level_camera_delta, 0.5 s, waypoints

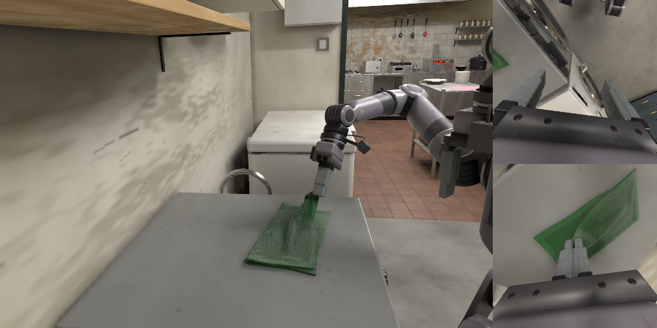R 176 359 858, -31 86 -40, -47 -50 -73, 4. L 328 214 463, 0 100 0, 58 0 -82, 94. Camera 434, -1 31 95, 100 4 0

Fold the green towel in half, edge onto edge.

R532543500500500500501
